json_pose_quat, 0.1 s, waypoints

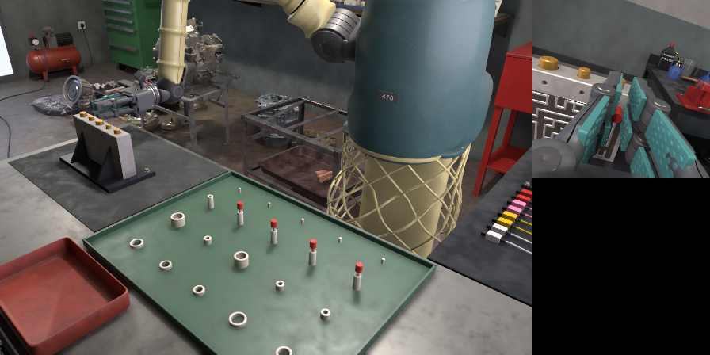R 636 -645 125, 99 -16 -2, -16 -99 0, 11. Camera 1323 344 522, -74 -48 -48, -55 84 0
{"arm": {"position": [0.636, -0.645, 0.125], "rotation": [0.054, 0.713, -0.057, 0.696], "gripper": 0.011}}

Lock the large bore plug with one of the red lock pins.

{"arm": {"position": [0.648, -0.646, 0.124], "rotation": [0.054, 0.714, -0.058, 0.696], "gripper": 0.006}}
